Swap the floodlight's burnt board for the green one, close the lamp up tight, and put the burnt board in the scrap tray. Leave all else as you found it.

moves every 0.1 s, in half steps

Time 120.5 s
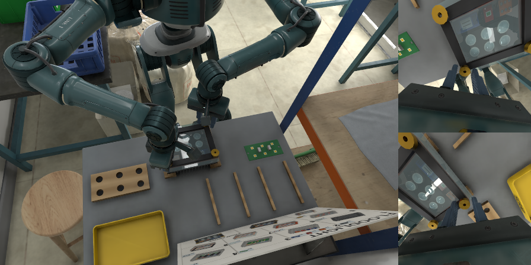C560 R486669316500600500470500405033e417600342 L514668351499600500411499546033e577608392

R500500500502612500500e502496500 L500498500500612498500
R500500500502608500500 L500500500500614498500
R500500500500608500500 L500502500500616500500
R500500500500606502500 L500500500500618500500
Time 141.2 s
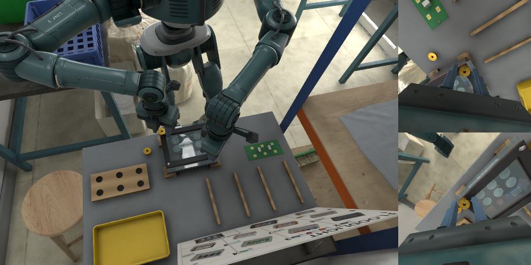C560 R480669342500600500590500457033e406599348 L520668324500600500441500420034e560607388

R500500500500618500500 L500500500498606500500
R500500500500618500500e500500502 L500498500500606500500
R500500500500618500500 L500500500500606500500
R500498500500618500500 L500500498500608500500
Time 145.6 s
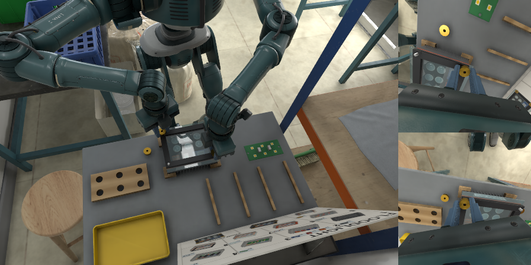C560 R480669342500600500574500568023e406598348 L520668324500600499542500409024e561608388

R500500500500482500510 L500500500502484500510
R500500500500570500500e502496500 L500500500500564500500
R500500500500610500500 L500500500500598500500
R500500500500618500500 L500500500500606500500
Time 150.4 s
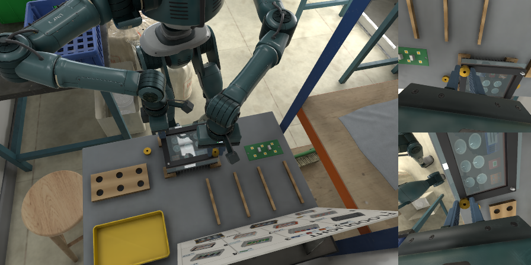C560 R480669342500600500529500404024e406599348 L520668324500600500402500481022e561607388

R500500500500382498500 L500500500500394500500
R500500500500380498500e498492500 L500500500500392502500
R500500500500382498500 L500500500502394501500e498504500
R500500500498382499500e502496501 L500500500500394500500
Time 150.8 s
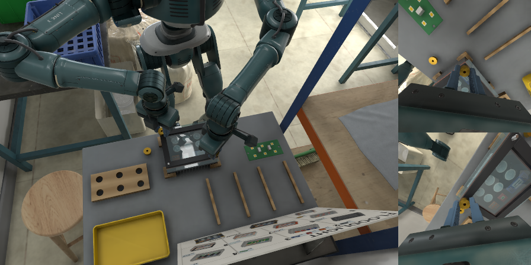C560 R480668342500600500593500463024e406599348 L520668324500600500446500416022e560607388

R500500500498384499500 L500500500500394500500
R500500500500382500500 L500500500502394501500
R500500500500382500500 L500500500500394502500
R500500500500380498500e498494500 L500500500500392500500
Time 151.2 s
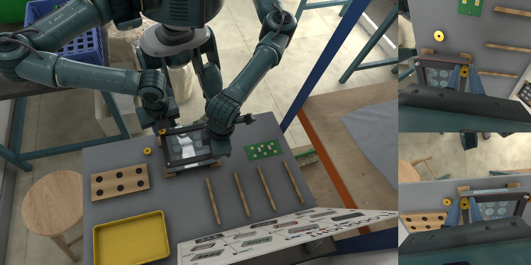C560 R480668342500600500587500549024e406599348 L520668324500600499523499403022e561608388

R500500500500398500515 L500500500502406500514
R500500500500482500509 L500500500500484500511
R500500500500568500500 L500500500500564500500
R500500500500612500500 L500498500500600500500
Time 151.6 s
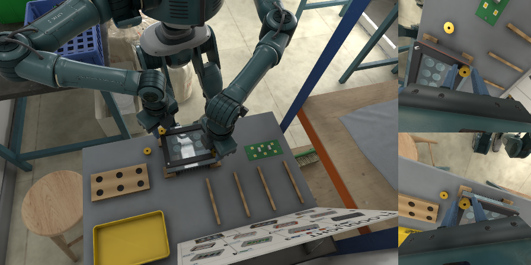C560 R480669342500600500578500563033e406598348 L520668324500600500537500407033e561608388

R500500500500618500500e498496500 L500498500500606500500
R500500500500618500500 L500500500500606500500
R502500500500618500500 L500500500500606500500
R500500500502618500500 L500500500500608500500
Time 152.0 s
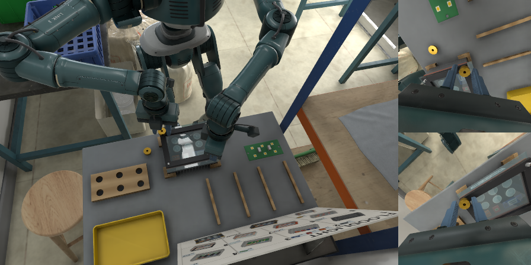C560 R480669342500600500598500478033e406599348 L520668324500600500459500409033e560607388

R500500500502618500500 L500500500500608500500
R500500500500620500500e498496500 L500500500498606500500
R500500500500620500500 L500500500498606500500
R500500500500616500500 L500500500500606500500
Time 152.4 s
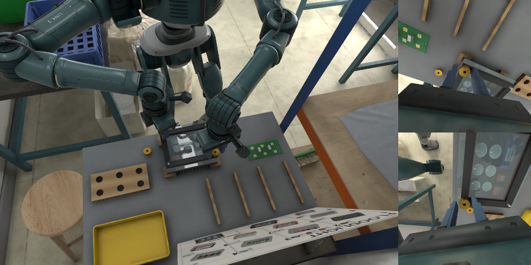C560 R480668342500600500544500410033e406599348 L520668324500600500406500467033e561607388

R500502500500618500500 L498500500500608500500
R500500500500616500500e498500500 L500500500498608500500
R500500500500614500500 L502500500498612500500
R500500500500608500500 L500500500500614500500
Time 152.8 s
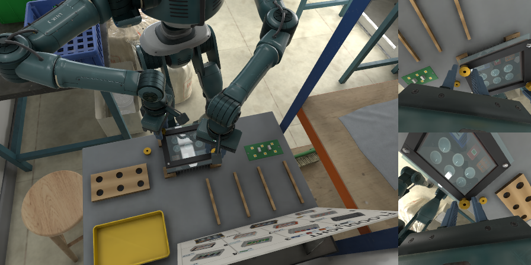C560 R480669342500600500459500409033e406599348 L520668324499600500412500547033e561607388

R500500500502608500500 L500502500500618500500
R500500500502606500500e502496500 L500500500500618500500e500498500
R500500500500606502500 L500500500498618500500
R500498500500606502500 L500498500498616500500
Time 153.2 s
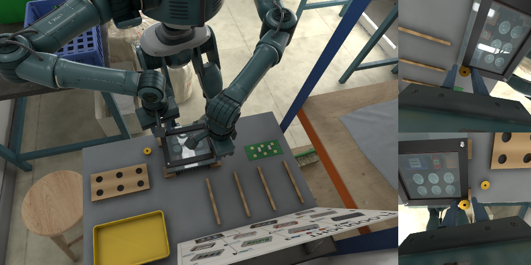C560 R480669342500600500406500467033e406600348 L520668324499600500481500598033e561607388

R500500500500608500500 L500498500500620500500
R500502500500606500500 L500500500500618500500
R500500500500606500500e500498500 L498502500500618500500
R500500500500608500500 L500502500498618500500
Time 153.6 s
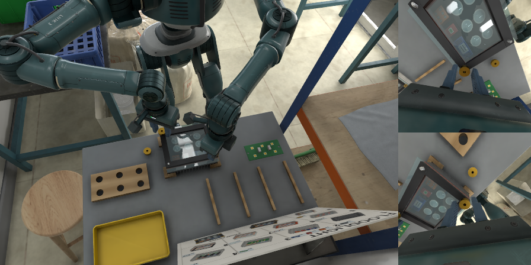C560 R480669342500600500411500546033e406600348 L520668324499600500566500575033e561607388

R500498500502608500500 L500500500498618500500
R500500500502606500500 L500500500500618498500
R500500500500592502467e501500498 L500500500500602498467
R498500500500518502500 L500500500500520500500e500506500
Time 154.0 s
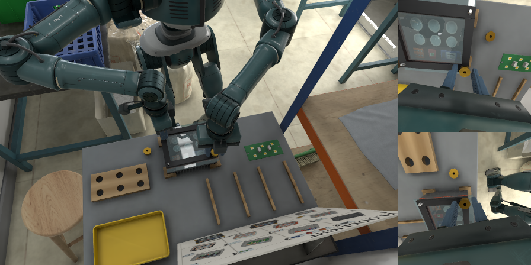C560 R480669342500600500461500592033e406601348 L520668324500600500600500509033e561606388

R500500500500442500500e500494500 L502500500500432500500
R500500500500406498500 L500502500502390500500
R500500500500398500500 L500502500500382500500
R500500500500398500500 L500502500500384500500
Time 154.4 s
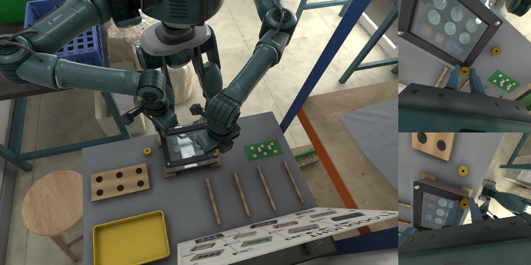C560 R480668342500600500421500562022e406600348 L520668324500600500578500562023e560607388

R500500500500398500500e500494500 L500502500500382502500e502500500
R500500500500398500500 L500502500500382502500
R500500500500398498500 L500502500500384500500
R500500500500398498500 L500502500502384500500
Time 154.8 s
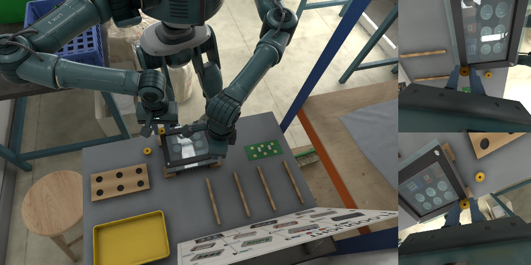C560 R480668342500600500401500489022e406600348 L520667324500600499501501600023e561607388

R500500500500398500500 L500502500502384500500
R500500500500400498500e502492501 L500502500500384500500
R500500500500398498500 L500502500500386500500
R500500500500394500500 L500502500500386500500
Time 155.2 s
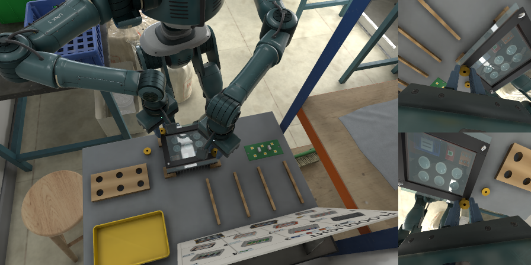C560 R480668342500600500436500423022e406599348 L520667324500600500424500565023e561607388

R500500500500392500500 L500502500500388500500
R500500500500388498500 L500502500500392500500
R500500500500384498500e502494501 L500502500502396501500
R500500500500384500500 L500502500500400502500
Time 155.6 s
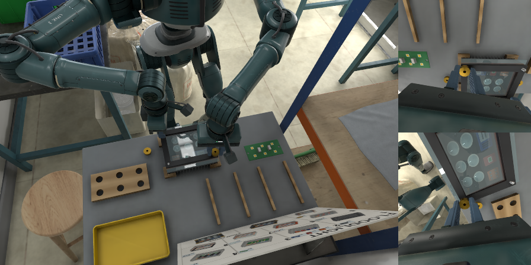C560 R480668342500600500516500401022e406599348 L520667324500600500401500488023e561607388

R500500500500384500500 L500502500500400500500
R500500500500384498500 L500502500500398500500
R500500500500384498500e498496500 L500502500500398500500
R500500500500384500500 L500502500502400500500
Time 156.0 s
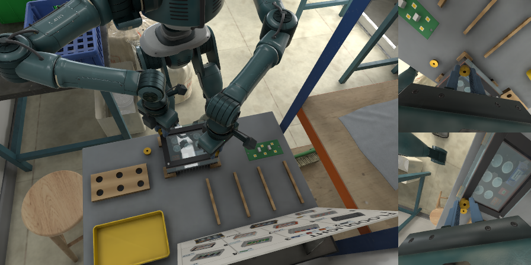C560 R480668342500600500580500440022e406599348 L520667324500600499430499429023e561607388

R500500500498384499500 L500502500500398502500
R500500500500384498500e502496501 L500502500500398500500
R500500500500382500500 L500502500502398500500
R500500500500384500500 L500502500502400501500
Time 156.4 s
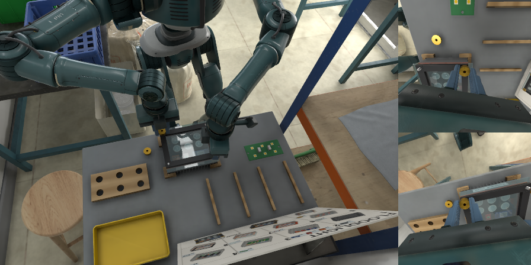C560 R480668342500600500594500535022e406598348 L520667324500600500509500400023e560608387

R500500500500394500500 L500500500500406500500
R500498500500432500500 L500498502500440500500
R500496500e502492500 L500496500
R502496500500496500500
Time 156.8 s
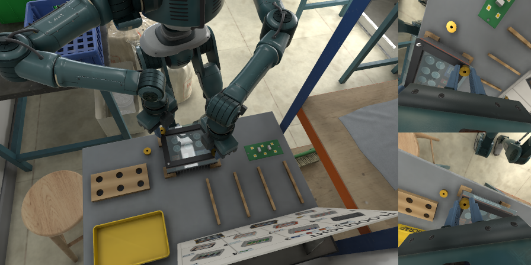C560 R480668342500600500564500576022e406598348 L520667324500600500551500414023e561607388

L500498500500500500500
hold
hold
R500494500 L500494500
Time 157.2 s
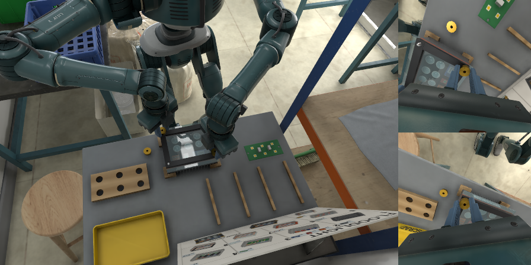C560 R480668342500600500564500577022e406598348 L520667324500600500552500414023e561607388

R498490499500502498500 L500488502500504500500
R491486496500516500500 L505484511500520500500
R484484494500534500500 L511484522500540500500
R472488488500560500500 L521488536500568500500
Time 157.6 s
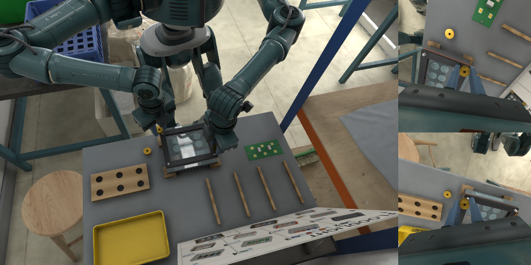C560 R478664341500600500578500563022e404597349 L522664328500600499531499405023e565605388

R459494483500582500500 L528496549500594500500
R452500481500594500500 L530500555500604500500
R450502481500600502500e460500530 L532500556502608500500
R455506482500602502500 L532500556502610500500e560506527
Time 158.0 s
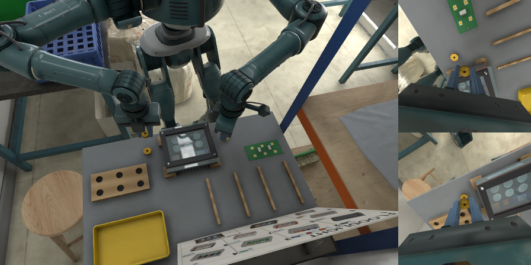C560 R467664337500600500600500495022e396598356 L529663339500600500453500412023e580604393

R461514483500602500500 L532504556500612500500
R470528487500602500500 L526516547500610500500
R477540491500602500500 L522528538500610500500
R482548492500602500500 L515544529500612500500
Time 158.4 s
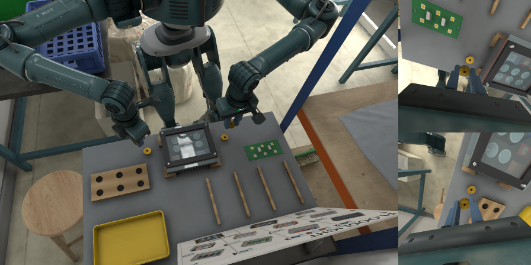C560 R461671334500600500568500427022e392601360 L535668349499600500403499476023e591607398

R486550493500600500500 L511556520500608498500
R488550495500596500500 L508562517500606498500
R491546496500582500500e501504496 L507556511500594500500
R493536498500558500500 L506546509500568500500
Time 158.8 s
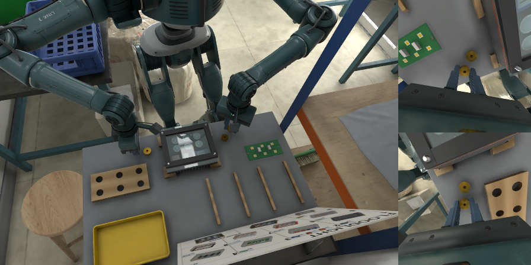C560 R458682333500600500508500400022e392603360 L536680353500600500412500548023e593612400

R495524497500532500500 L503534505500540500500
R498516500500514500500 L500520502500518500500
R500510500 L500510500
hold
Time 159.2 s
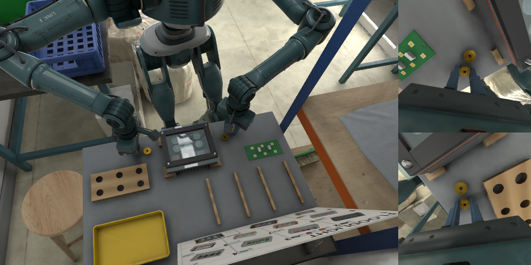C560 R458685333500600500498500400022e392604359 L536684353500600500419500559023e593614401

L500506500500500500500
hold
hold
R500504500 L500504500
R500502500500500500518 L500502500500500500517
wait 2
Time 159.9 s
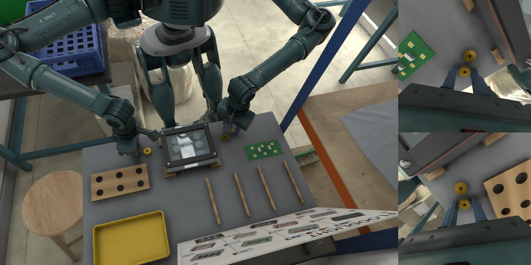C560 R458685333500600500498500400036e392604359 L536684353500600500420500560037e593614401

L500498500500498500500
R502496500
R500492500 L500492500
R500484500500496500500 L500482500500504500500
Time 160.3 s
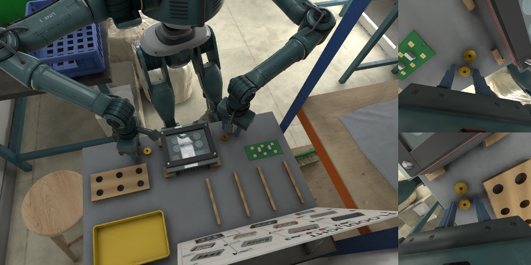C560 R458684333500600500498500400040e392604359 L536683353500600500419500559040e593614401

R504466499500482500500 L500468498501520498500
R508452498498462499488 L497456497502538493488
R512440497493436498500 L494448493502566489500
R517436496491412496500 L491444490499590486500
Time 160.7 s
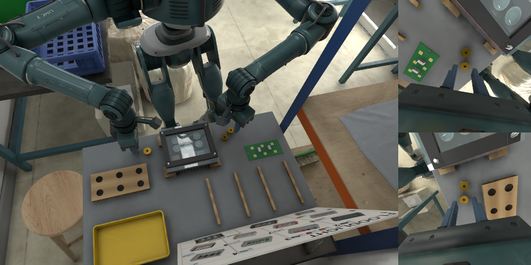C560 R460674332501600497527497404028e390602361 L536674352504600500440503580029e591608399

R527440493491402496500 L490444486498600484500
R537452493493398496500e512486489 L488450482496602484500
R553470491494394493500e522482478 L479462474492604485500
R566486490496396491500 L470476468489606488500
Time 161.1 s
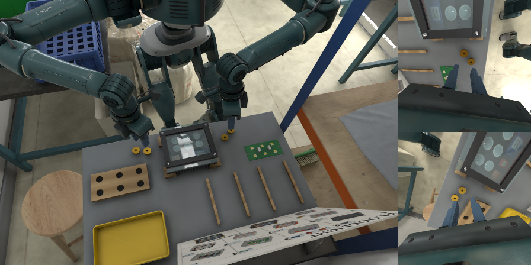C560 R466664331507600495581491442028e393599359 L533664349512599491504508600028e587599396

R569496489496400491500 L461488460487606491500
R566498490498408490500 L456494455486604491500
R550500494500432492500 L453498458485600496500
R532500496501456494500 L454498462485594499500
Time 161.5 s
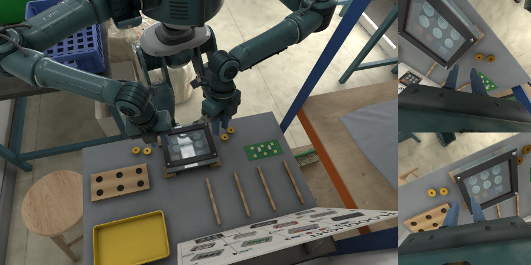C560 R482663329516599503598484513028e402598351 L523662339502596472580515558028e585599395

R514500499500478498500 L466498471488572501500
L477498483492546500500
R500500500 L490498492496524501500
R500500500500500500500
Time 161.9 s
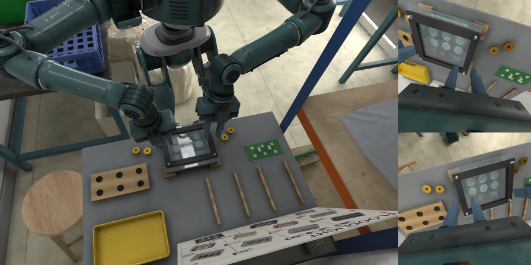C560 R483663329517599504596483523028e403598350 L518661335490594468596518522028e585600395

hold
L500502500
hold
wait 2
R500506500 L500506502
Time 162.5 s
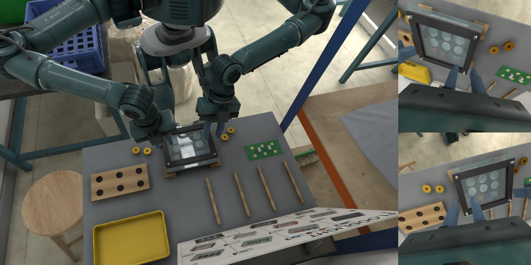C560 R484663329517599504596483523028e403598350 L518662335490594468596518522028e585600395

R498514500 L499512502
R498524500 L499524502
R498530500500498500500 L499530502
R500530498 L499530502
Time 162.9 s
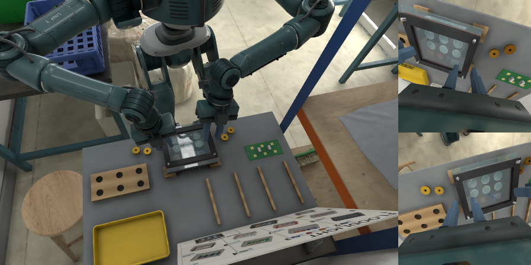C560 R483668329517599504596483524028e403600350 L518666335490594468596518522028e585603395

R500528500 L499528502
R500522500 L500524500
R500516500e500496500 L500518498
R500510500 L500510500
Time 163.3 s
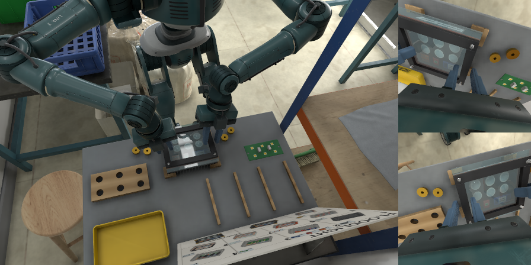C560 R483673329517599505596483524028e404601349 L517671335490594468596518522028e584606395

L500504502
R500502500
R500502500500500500495 L500502500500500498495
hold
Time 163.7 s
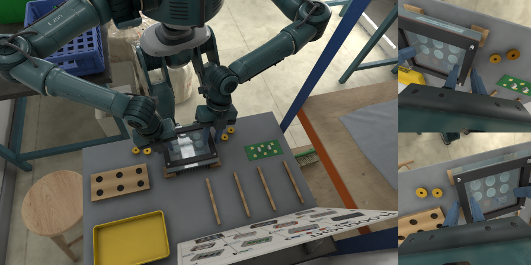C560 R483673329517598504595483524023e404601349 L517672336490594467596518522026e584606395

R498502499500500500495 L500504500502500500495
L502504500502498500495
R500504500500500500495 L500504500500500500495
hold
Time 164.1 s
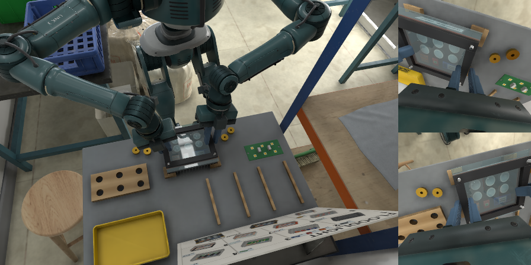C560 R483673329517598504595482524018e404601349 L518671336490594467596518522019e584606395

R500504500500500500495 L498504500500500500495
hold
hold
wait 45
R500496500 L498496500
